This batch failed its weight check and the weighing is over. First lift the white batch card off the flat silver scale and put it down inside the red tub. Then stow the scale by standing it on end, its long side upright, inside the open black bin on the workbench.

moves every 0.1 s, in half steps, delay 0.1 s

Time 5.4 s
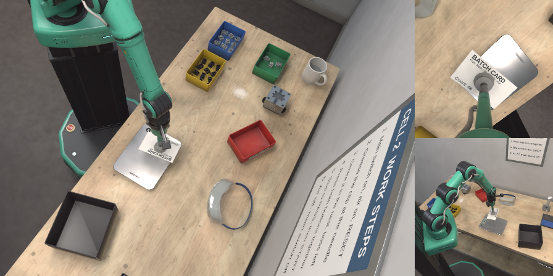C564 R494777376505600493410501456000e457645414

R596486519485466490500
R595492519484466491500
R595496519482468492500
R597498520483468493500
R596500519481468494500
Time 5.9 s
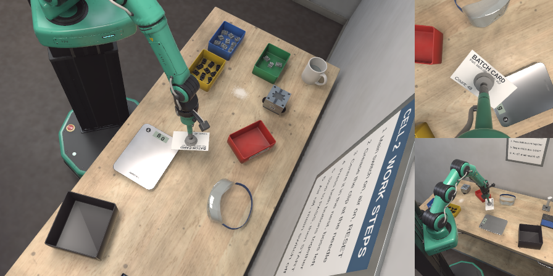C564 R520774381516597482428499431000e467648422

R596500519481468494500
R595500519481468494500
R596498519479468495500
R596500519478470496500
R596502519478472496500
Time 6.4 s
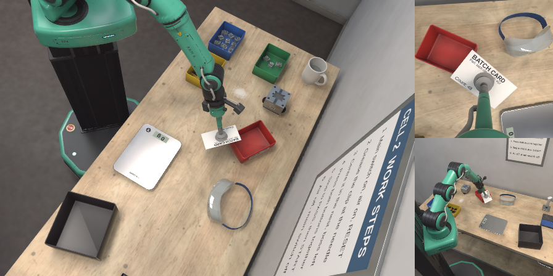C564 R547775386526592471451487414000e477658430

R598504518478472498500
R598508518483478498500
R589512518487484498500
R564518513
R540520506497496499500
